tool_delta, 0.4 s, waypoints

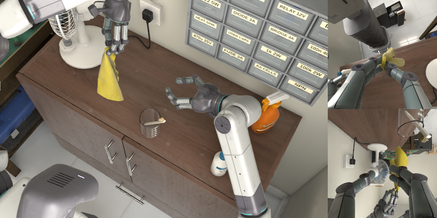R 41 925 575, -74 37 56, -57 8 -82, 30, tips 0 -24 146, 12 23 147, -12 23 147. L -140 811 630, -16 86 -49, -62 30 73, 0, tips 0 8 146, 12 -2 148, -12 -5 147. Camera 1950, 1 88 48, 100 -1 0

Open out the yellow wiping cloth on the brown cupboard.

R500500500500500500501t500500500i500500500m500500500 L500500500t500490496i500507497m500506497
